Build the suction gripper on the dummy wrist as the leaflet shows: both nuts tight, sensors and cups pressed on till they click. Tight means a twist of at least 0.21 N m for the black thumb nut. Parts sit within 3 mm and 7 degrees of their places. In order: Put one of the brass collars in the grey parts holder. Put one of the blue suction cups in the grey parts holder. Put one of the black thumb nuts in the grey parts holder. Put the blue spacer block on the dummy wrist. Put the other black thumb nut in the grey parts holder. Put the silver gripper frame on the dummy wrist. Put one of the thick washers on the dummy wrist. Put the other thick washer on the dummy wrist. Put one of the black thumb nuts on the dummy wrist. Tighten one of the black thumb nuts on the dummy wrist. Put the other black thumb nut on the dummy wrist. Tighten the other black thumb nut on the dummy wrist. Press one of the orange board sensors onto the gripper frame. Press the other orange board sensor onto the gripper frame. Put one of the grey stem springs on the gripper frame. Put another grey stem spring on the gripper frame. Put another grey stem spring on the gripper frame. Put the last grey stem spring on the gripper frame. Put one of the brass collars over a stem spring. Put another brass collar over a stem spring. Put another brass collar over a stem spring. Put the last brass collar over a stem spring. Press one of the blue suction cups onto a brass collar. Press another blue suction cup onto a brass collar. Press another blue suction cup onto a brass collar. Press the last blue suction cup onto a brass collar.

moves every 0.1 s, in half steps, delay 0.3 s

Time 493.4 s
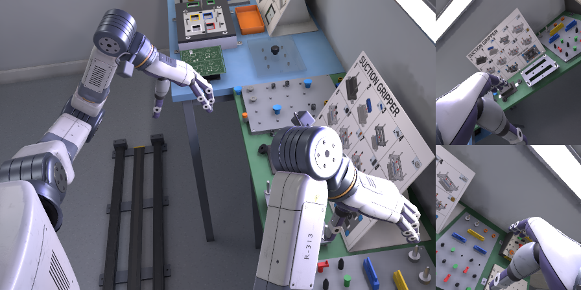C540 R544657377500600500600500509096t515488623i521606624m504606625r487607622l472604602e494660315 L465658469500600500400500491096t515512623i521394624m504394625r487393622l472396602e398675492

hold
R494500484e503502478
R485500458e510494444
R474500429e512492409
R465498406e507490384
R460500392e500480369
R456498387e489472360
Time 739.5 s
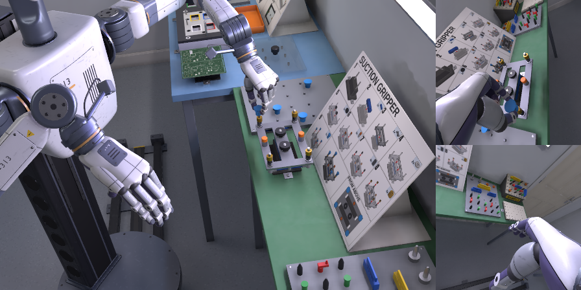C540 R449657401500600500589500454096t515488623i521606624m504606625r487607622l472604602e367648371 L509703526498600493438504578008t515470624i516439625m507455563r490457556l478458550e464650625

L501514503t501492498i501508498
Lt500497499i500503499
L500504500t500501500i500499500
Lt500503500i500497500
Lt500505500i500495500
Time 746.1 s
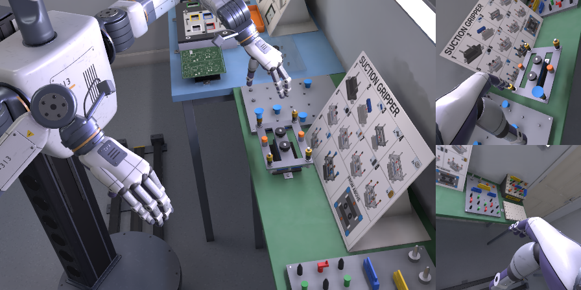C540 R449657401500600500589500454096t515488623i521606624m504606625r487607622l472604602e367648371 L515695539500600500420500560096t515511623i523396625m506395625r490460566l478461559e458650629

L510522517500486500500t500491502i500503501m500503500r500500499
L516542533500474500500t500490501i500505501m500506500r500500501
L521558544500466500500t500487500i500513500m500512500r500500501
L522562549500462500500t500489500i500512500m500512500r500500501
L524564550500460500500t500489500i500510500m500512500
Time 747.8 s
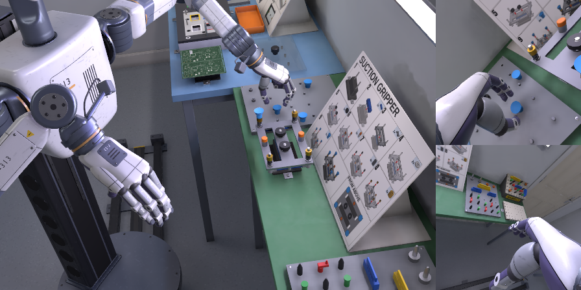C540 R449657401500600500589500454096t515488623i521606624m504606625r487607622l472604602e367648371 L523719556500600500402500517040t515481625i523426626m506426625r490460566l478461559e456651630

L500520500
hold
hold
Lt500498500i500502500m500501500
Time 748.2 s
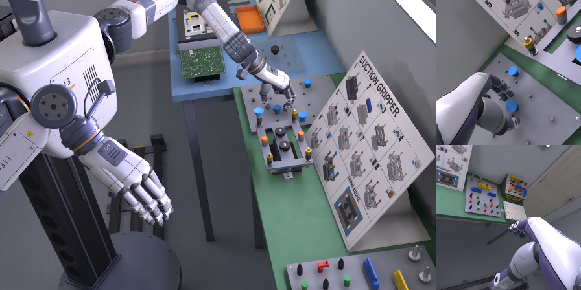C540 R449657401500600500589500454096t515488623i521606624m504606625r487607622l472604602e367648371 L524724556500600501401500517038t515480625i523427626m506427625r490460566l478461559e458652629

Lt500487500i500512500m500512500
Li500513500
Lt500494500i500503500m500506500
Lt501493498i500504499m500503499
Lt501487496i499507498m500505498r500500497l501500498
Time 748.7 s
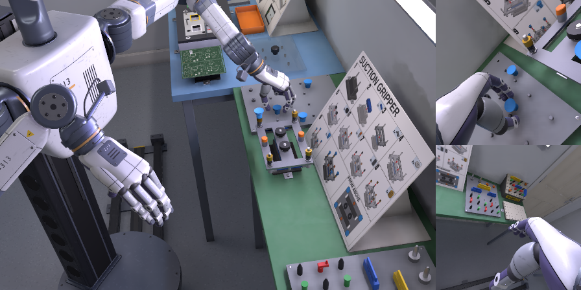C540 R449657401500600500589500454096t515488623i521606624m504606625r487607622l472604602e367648371 L523725556500600501401500517032t515477625i524430626m506429626r490460566l478461559e458652629

Lt502480493i498512496m500510496
Lr500500497l501500497
Li498512496r500500497
L500498500t502489497i499508498m500503499l501500498
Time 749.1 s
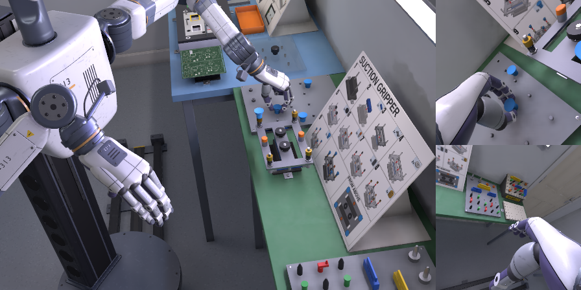C540 R449657401500600500589500454096t515488623i521606624m504606625r487607622l472604602e367648371 L524725556500600501401500517015t515467624i524437626m506438625r490460565l479461559e458652629

L500494500r500500497l500500498
L500486500l500500498
L500478500r500499497l500500498
L500480500
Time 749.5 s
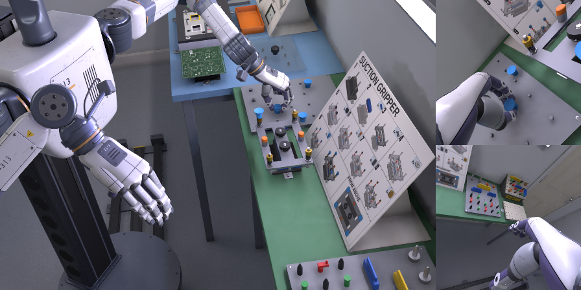C540 R449657401500600500589500454096t515488623i521606624m504606625r487607622l472604602e367648371 L524725556500600501401500516013t515466624i524438625m506440624r490460562l479461556e458652629

Lt501490497r500499498l500499498
Li499507498m500503499r500499498
Lt501491497
Lr499499499l500499499
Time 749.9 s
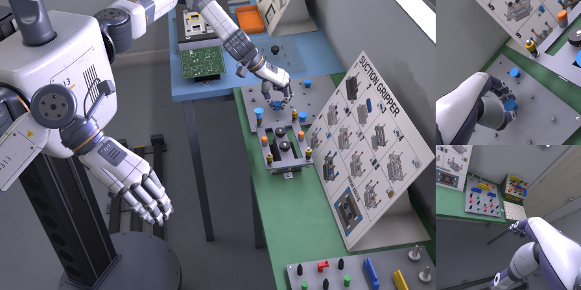C540 R449657401500600500589500454096t515488623i521606624m504606625r487607622l472604602e367648371 L524722556500600501401500516013t515467624i524438626m506439625r490460558l479460553e457652629

L500494500r499499499
L500472500l500499499
L501446496r500499499
L504424481499498497500t501490498
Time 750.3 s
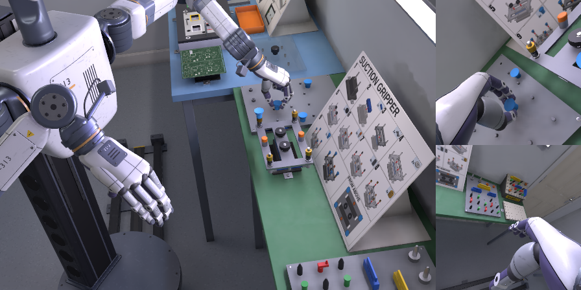C540 R449657401500600500589500454096t515488623i521606624m504606625r487607622l472604602e367648371 L524721556500600501401500516013t515467624i524438626m506439625r490459557l478459552e457652629

L508416464
L513426434499498497500
L518450413499498497500
L521474395
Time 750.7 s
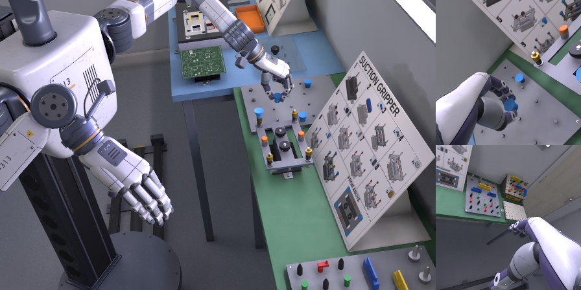C540 R449657401500600500589500454096t515488623i521606624m504606625r487607622l472604602e367648371 L524712555501600500401500516013t515467624i524438626m506439625r490458556l478458551e457651630

L523490392501498496500t502492498m500502499r500499500e591500419
L521498391t502493498e586496413
L521498391501498496500i499506498m500501499
L520498390501498496500t501494498
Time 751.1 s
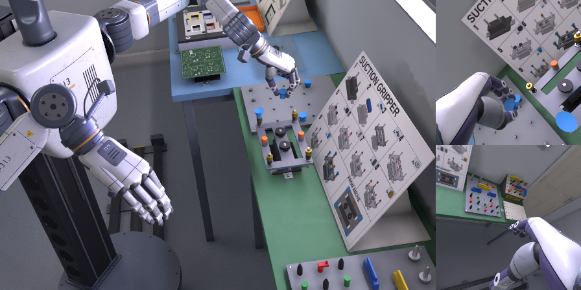C540 R449657401500600500589500454096t515488623i521606624m504606625r487607622l472604602e367648371 L527701539502600500401502515013t515467624i524438626m506439625r490457556l478458551e470651620

L521500388
L521500388501498496500t501492498
L522500394t501490497i498507498m500502499
L519498401498498496500t501488497m500503499e537496404
